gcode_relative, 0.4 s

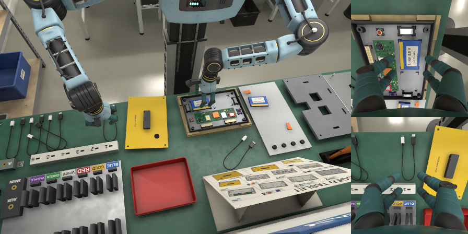R 361 -423 941, -25 -1 -97, -2 100 0, 31, tips 19 -24 131, 19 24 131, -19 24 131, -19 -24 131. L 287 -6 878, 0 0 -100, -100 -1 0, 60, tips 19 38 131, 19 -38 131, -19 -38 131, -19 38 131. Base. Camera 797 -270 1631, -49 14 -86, 20 98 5

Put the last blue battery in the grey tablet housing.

T1 G91 G1 X0.0 Y0.4 Z0.2
T2 G91 G1 X7.4 Y81.3 Z12.2 A0.2 B0.0 C-2.1 S59.8
